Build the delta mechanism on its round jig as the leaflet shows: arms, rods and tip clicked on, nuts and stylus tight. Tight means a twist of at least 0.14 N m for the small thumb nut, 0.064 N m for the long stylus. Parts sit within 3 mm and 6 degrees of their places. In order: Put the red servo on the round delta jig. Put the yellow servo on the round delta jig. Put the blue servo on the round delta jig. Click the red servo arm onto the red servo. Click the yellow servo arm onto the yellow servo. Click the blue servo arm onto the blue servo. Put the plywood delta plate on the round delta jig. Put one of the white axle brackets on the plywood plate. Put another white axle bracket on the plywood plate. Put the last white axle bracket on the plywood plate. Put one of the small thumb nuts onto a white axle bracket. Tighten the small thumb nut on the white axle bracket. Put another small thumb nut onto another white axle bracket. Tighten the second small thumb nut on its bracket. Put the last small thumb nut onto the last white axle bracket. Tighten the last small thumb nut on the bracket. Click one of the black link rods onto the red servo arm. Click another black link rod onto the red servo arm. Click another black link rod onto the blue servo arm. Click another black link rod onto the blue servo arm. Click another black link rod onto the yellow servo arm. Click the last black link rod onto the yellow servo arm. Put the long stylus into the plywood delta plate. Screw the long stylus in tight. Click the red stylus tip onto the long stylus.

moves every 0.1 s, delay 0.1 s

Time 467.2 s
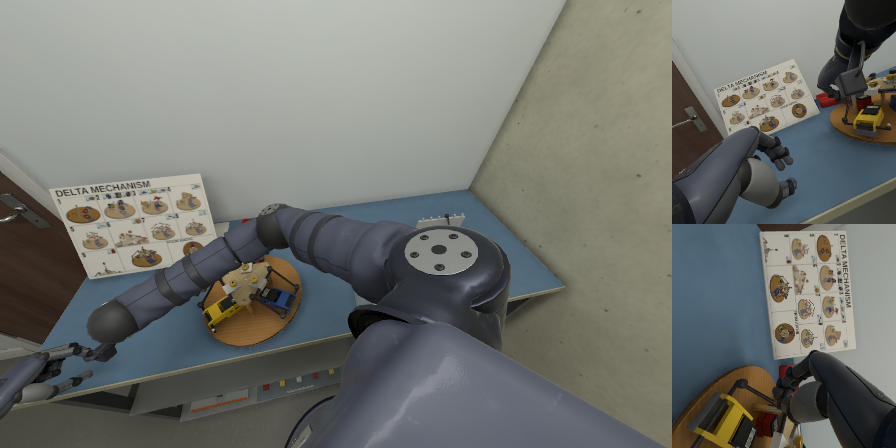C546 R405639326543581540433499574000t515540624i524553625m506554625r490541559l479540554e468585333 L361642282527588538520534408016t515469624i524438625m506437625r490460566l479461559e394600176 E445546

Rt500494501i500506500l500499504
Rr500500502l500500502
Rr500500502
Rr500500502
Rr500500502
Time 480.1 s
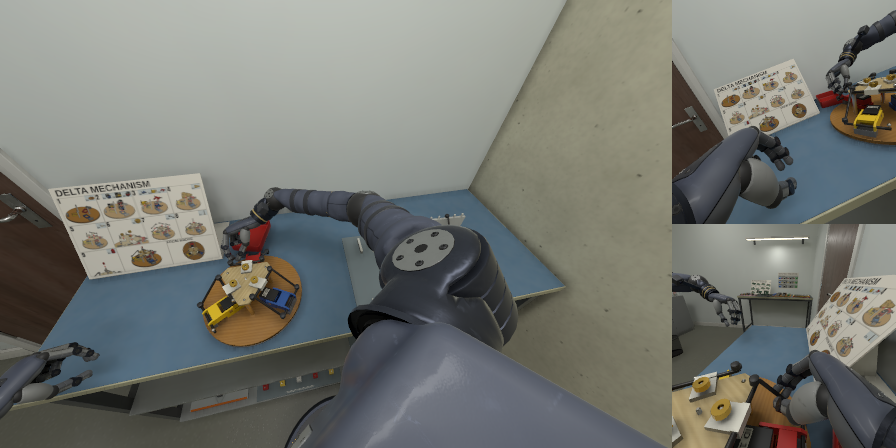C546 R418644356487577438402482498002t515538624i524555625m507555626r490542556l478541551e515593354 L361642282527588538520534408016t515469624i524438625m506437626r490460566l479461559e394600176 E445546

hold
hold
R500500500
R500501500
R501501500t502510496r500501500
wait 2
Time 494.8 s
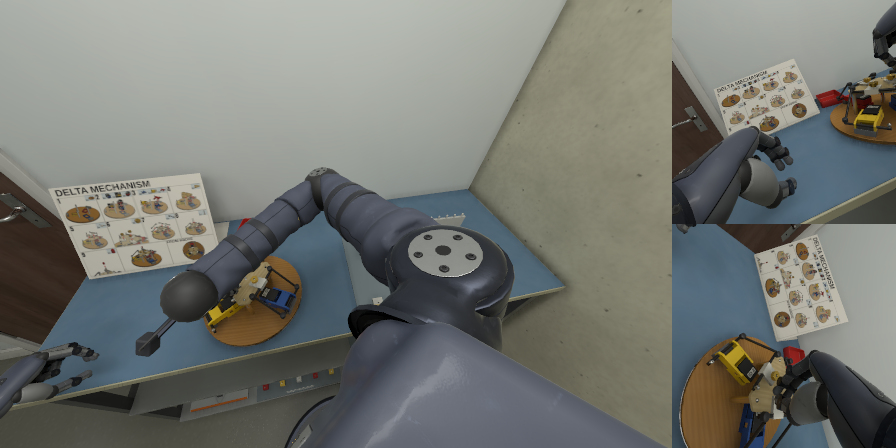C546 R432626317528592527428501570000t515543622i523552624m505551624r490541559l479538554e490577353 L361642282527588538520534408016t515469624i524438625m506437625r490460566l479461559e394600176 E445546

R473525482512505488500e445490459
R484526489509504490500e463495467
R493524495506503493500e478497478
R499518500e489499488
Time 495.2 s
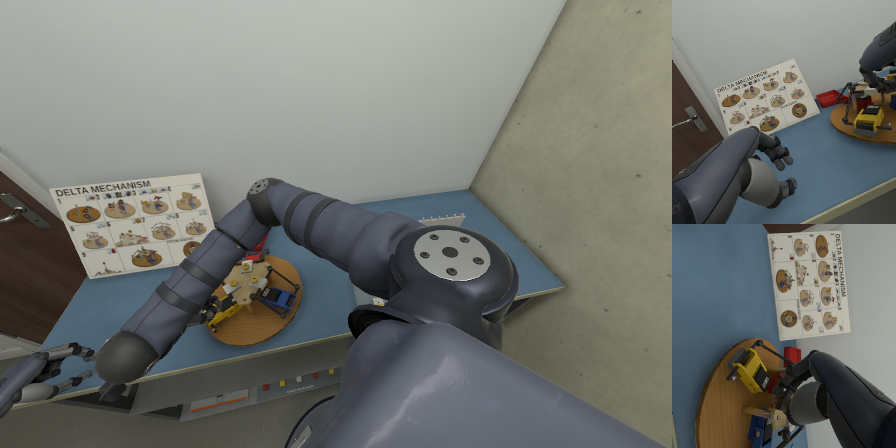C545 R423636311544581539433501575000t515543622i523552624m505551624r490541559l479538554e466572337 L361642282527588538520534408016t515469624i524438625m506437625r490460566l479461559e394600176 E445546

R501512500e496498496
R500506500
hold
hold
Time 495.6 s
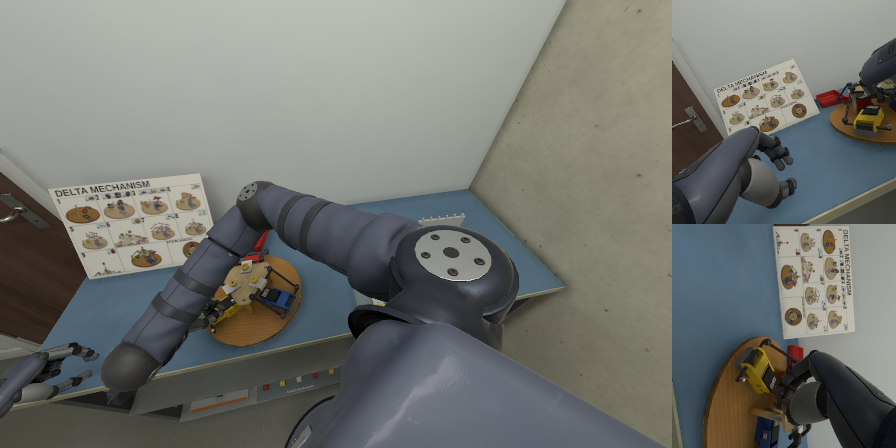C546 R422641311546580539434501575000t515543622i523552624m505551624r490541559l479538554e462571333 L361642282527588538520534408016t515469624i524438625m506437625r490460566l479461559e394600176 E445546

hold
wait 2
R501498500t500499500i500501500m500502500r500500502l500500502
R501489500t500489502i501510501m501511501r500499507l500501505e498489501
R502477502500500501500e498472505
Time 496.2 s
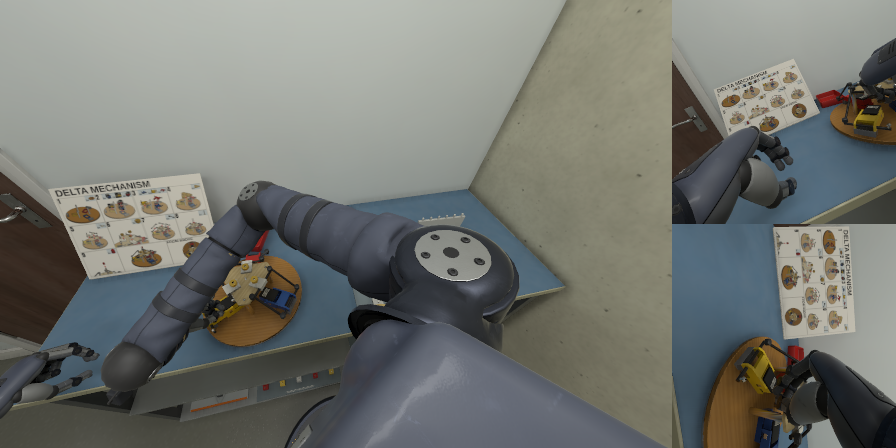C546 R423640311546580539434501575000t515542623i524552624m505551624r490541559l479538554e462571333 L361642282527588538520534408016t515469624i524438625m506437625r490460566l479461559e394600176 E445546

R509467508498500502500i500508501e505458514
R519463516497500504500r500500502e515453523
R531472525496501504500l500500501e527452528
R538485532496501504500e535460529
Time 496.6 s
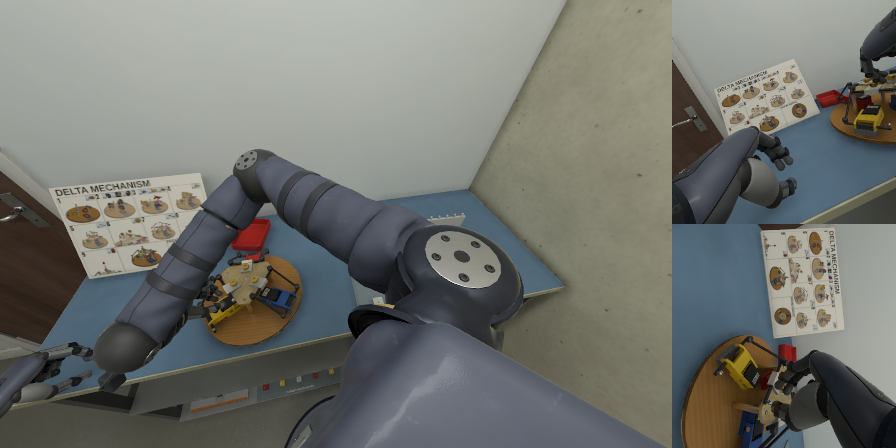C546 R427628314543582538434500575015t515532624i524562625m506562625r490540566l479539559e465555339 L361642282527588538520534408016t515469624i524438625m506437625r490460566l479461559e394600176 E445546

R540497535496501504500e544478533
R540503536496501504500e550491533
R539507536496501504500e557503532
R539509536496500504500e562506528
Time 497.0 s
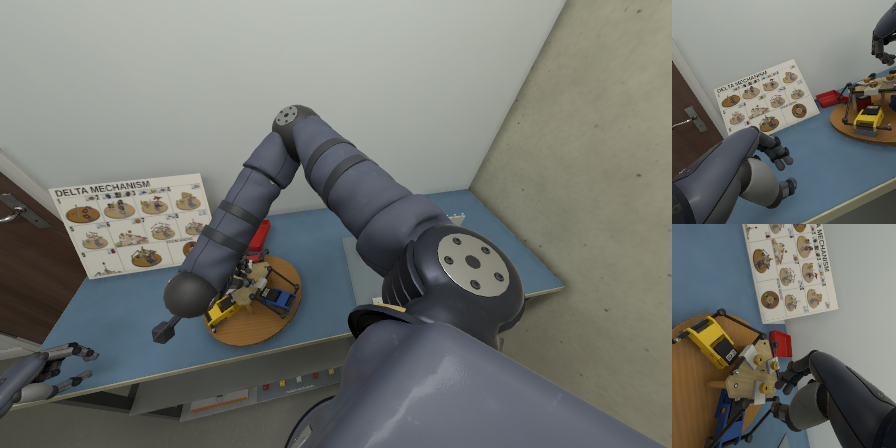C546 R443625329537587532434500576015t516532624i524562625m506562625r490540566l479539560e483544352 L361642282527588538520534408016t515469624i524438625m506437625r490460566l479461559e394600176 E445546

R540509535497500504500e566504524
R540508534497501504500e572507519
R541509532496501504500e582520512
R542509531496500505500e591526503
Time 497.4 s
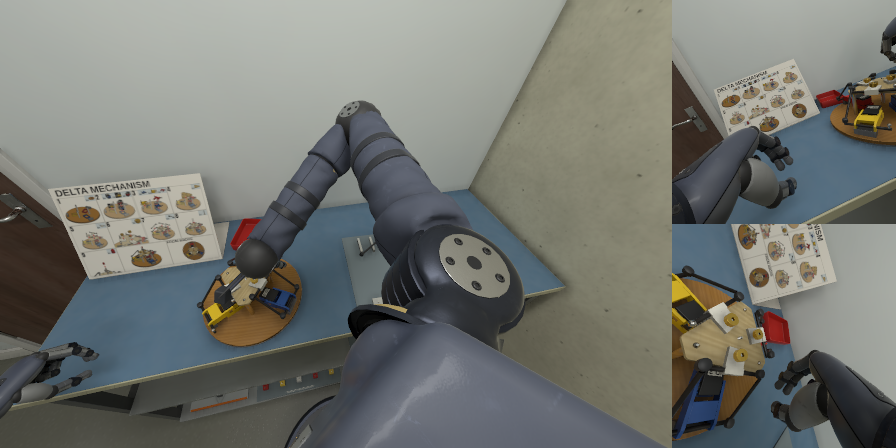C546 R460629344532591526435501576015t516532624i524562625m506562625r490540566l479539560e512547363 L361642282527588538520534408016t515469624i524438625m506437625r490460566l479461559e394600176 E445546

R544509532497500505500e591520490
R545509530497501505500e585513481
R546508527497501504500
R546508526497501504500
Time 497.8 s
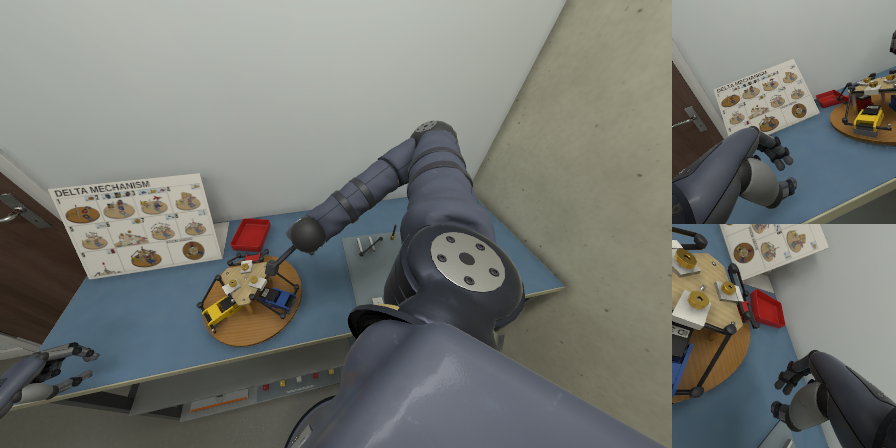C546 R478633357525594521435501576015t516532624i524562625m506562625r490540566l479539560e550556360 L361642281527588538520534408016t515469624i524438625m506437625r490460566l479461559e394600175 E445546

R547509525496501505500
R548509524496500505500
R548508523497500505500
R548509522497501505500
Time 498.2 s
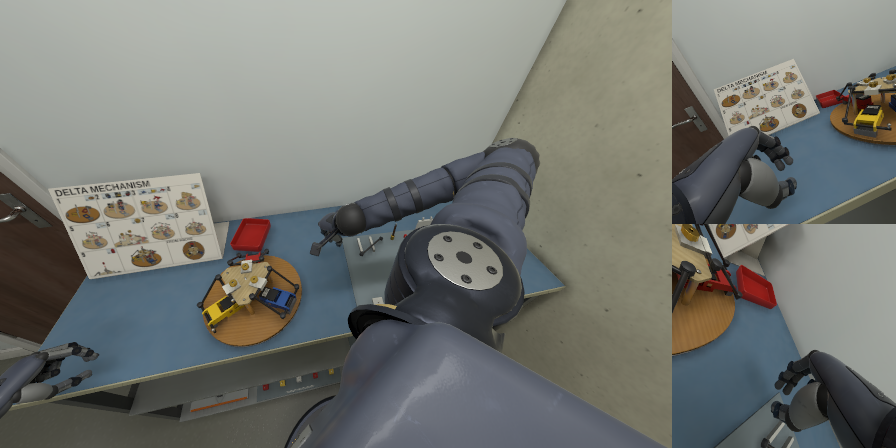C546 R498637368519597515436501576015t516532624i524562625m506562625r490540566l479539560e579557343 L361642282527588538520534408016t515469624i524438625m506437625r490460566l479461559e394600176 E445546

R548510522496501505500e531496461
R548510523496501504500
R546512523497500505500
R544514523497500505500
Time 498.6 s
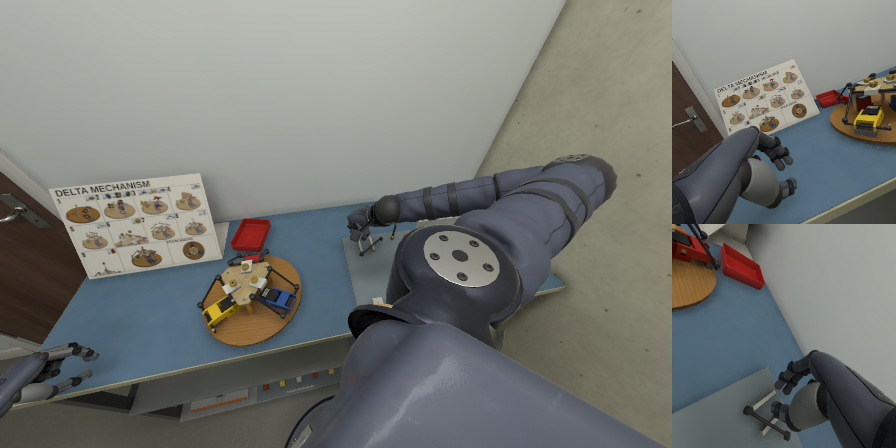C546 R519641378513599510436501577015t516532624i524562625m506562625r490540566l479539560e594554327 L361642282527588538520534408016t515469624i524438625m506437625r490460566l479461559e394600176 E445546

R536515521497501504500
R526516516498501503500
R514514509499500502500
R506510503499500501500
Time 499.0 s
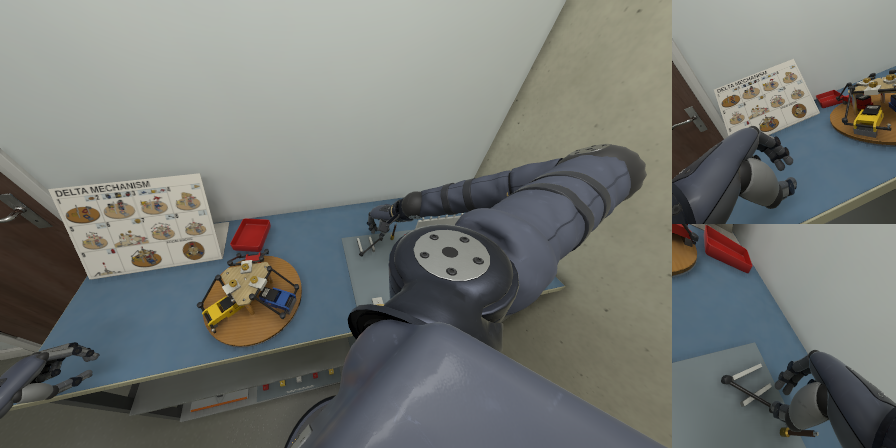C546 R535648386507600506437500578015t516532624i524562625m506562625r490540566l479539560e594549325 L361642282527588538520534408016t515469624i524438625m506437625r490460566l479461559e394600176 E445546

R502505501
hold
hold
R499500497503499502500
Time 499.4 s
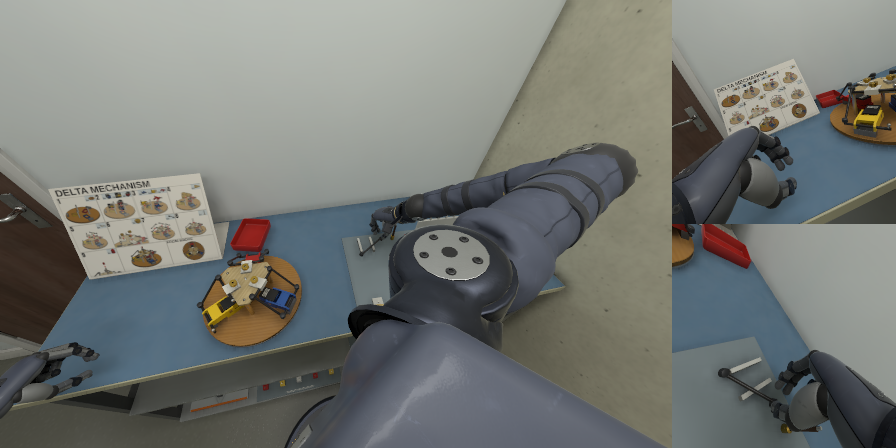C546 R536651387506600505437500577015t516532624i524562625m506562625r490540566l479539560e594550327 L361642282527588538520534408016t515469624i524438625m506437625r490460566l479461559e394600176 E445546

R497501495506499504500
R496501494507499505500
R496502494506499504500
R497511495503499503500
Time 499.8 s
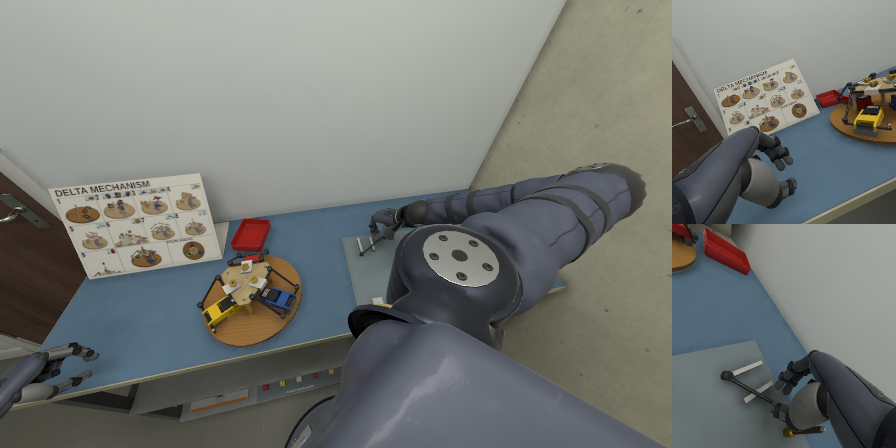C546 R535651386501599512436492576015t516532624i524562625m506562625r490540566l479539560e598556320 L361642282527588538520534408016t515469624i524438625m506437625r490460566l479461559e394600176 E445546

R498519498
R499517500
R500510501
R500504500
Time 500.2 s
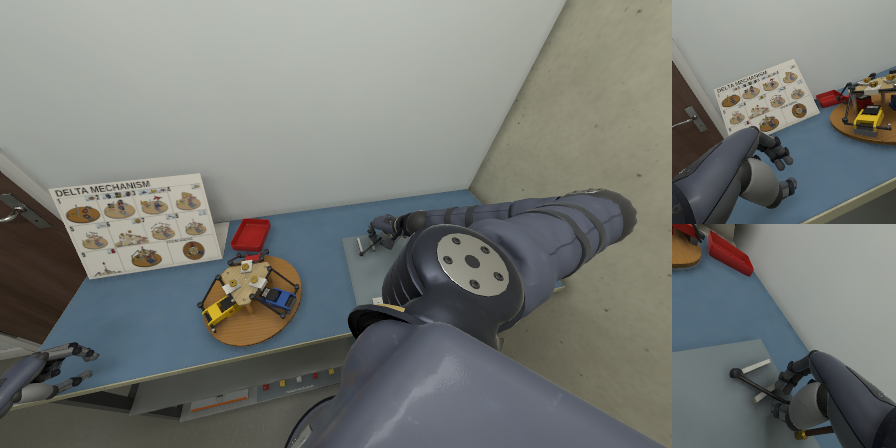C546 R534657385498599514436488576015t516532624i524562625m506562625r490540566l479539560e598564317 L361642282527588538520534408016t515469624i524438625m506437625r490460566l479461559e394600176 E445546

hold
hold
hold
hold
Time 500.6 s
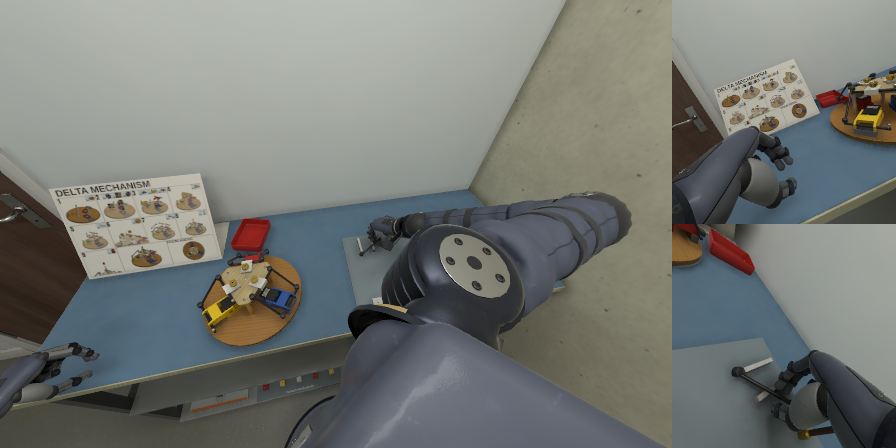C546 R534658385498599514436488576015t516532624i524562625m506562625r490540566l479539560e598565318 L361642282527588538520534408016t515469624i524438625m506437625r490460566l479461559e394600176 E445546

Rt499505500i500495500m500496500
hold
Rt500505500i500494500m500496500
Rt500505500i500494500m500495500
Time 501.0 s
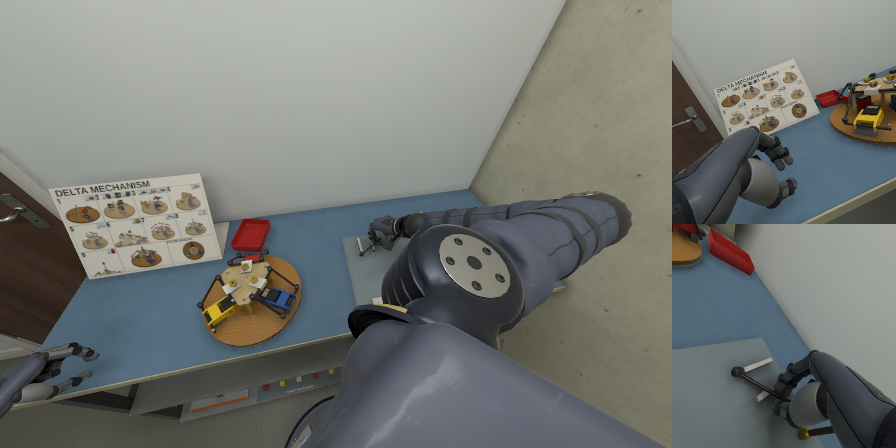C546 R534658385498599514436488576008t515536625i524558626m506559625r490540566l479539560e598565317 L361642282527588538520534408016t515469624i524438625m506437625r490460566l479461559e394600176 E445546

Rt500505500i500494500
Rt500501500i500499500m500495500
Rt500504499i499497499m500499500
Rt501508497i499496498m500498498r500501498l500500498
